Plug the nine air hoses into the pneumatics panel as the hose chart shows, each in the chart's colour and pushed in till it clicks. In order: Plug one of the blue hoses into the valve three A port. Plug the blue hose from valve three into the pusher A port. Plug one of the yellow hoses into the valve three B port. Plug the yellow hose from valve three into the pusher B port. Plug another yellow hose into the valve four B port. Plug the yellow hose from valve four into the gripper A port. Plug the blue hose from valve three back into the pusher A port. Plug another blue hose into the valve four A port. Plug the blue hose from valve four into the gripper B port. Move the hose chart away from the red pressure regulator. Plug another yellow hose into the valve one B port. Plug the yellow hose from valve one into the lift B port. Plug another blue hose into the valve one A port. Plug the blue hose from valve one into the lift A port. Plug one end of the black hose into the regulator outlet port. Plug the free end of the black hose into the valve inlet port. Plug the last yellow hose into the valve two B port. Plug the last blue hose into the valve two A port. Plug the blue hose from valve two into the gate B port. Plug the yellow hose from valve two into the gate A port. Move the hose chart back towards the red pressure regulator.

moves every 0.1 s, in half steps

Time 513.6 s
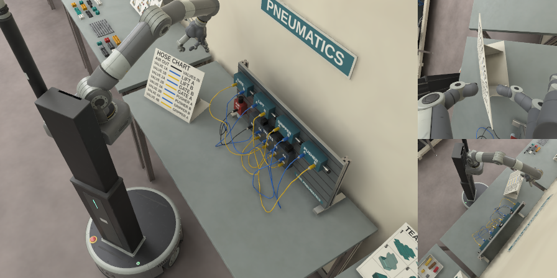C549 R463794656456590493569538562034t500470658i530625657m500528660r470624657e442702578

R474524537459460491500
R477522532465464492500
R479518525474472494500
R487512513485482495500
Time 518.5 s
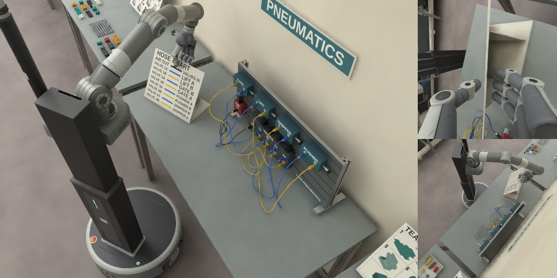C549 R453815655468586461555551566021t500476675i530521678m500521678r470521678e435718599

Rt500508498i500495499m500495499r500495499
Rt500514495i500491498m500491498r500491498
Rt500502502i500496501m500496501r500497501
Rt500497502i500498501m500497501r500498501
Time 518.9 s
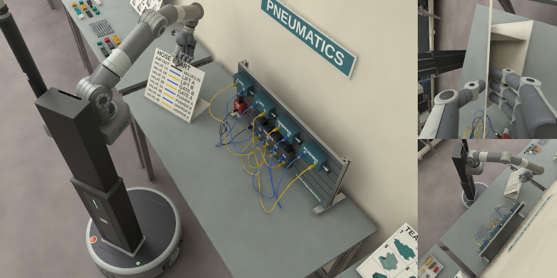C549 R452815654468586461555551566004t500486672i530514676m500514677r470514676e435718599

Rt500491504i500499502m500498502r500499502
Rt500494501i500496500m500496500r500496500
Ri500495500m500495500r500495500
Ri500495500m500494500r500495500
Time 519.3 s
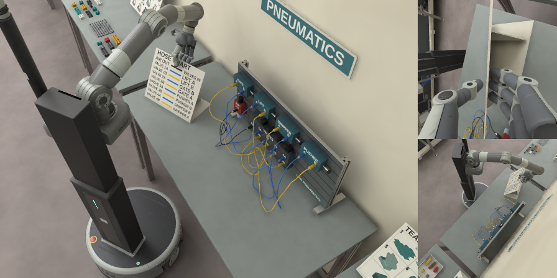C549 R453815655468586461555551566009t500478676i530512678m500511678r470512678e435718599

Rt500499500i500495500r500495500
Rt500502500i500499500m500498500r500499500
Rt500514495i500494497m500494496r500494497
Rt500526488i500489494m500488493r500489494
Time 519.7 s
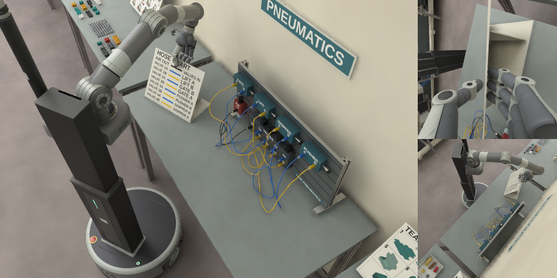C549 R453815655468586461555551566004t500481675i530508678m500508678r470508678e435718599

Rt500531483i500484492m500483491r500484492
Rt500526485
Rt500527485i500484493m500483492r500485493
Rt500526486
Ri500485493
